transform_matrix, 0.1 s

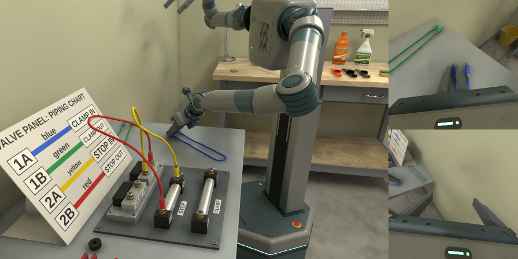R 423 -435 483, 76 14 -64, 30 -94 16, 128. L 584 131 20, 34 -62 -71, -88 -48 0, 13. Base. Camera 839 1250 549, -28 -87 -41, -95 30 0
right matrix: 0.576 0.303 0.760 0.423 0.314 -0.939 0.137 -0.435 0.755 0.160 -0.636 0.483; gripper: 0.128
left matrix: 0.343 -0.876 0.340 0.584 -0.622 -0.483 -0.616 0.131 0.703 0.000 -0.711 0.020; gripper: 0.013
base: 0.000 0.000 0.000

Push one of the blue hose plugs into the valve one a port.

right matrix: 0.575 0.303 0.760 0.423 0.315 -0.939 0.136 -0.435 0.755 0.161 -0.635 0.483
left matrix: 0.342 -0.876 0.341 0.584 -0.622 -0.483 -0.616 0.132 0.704 -0.001 -0.710 0.027; gripper: 0.000
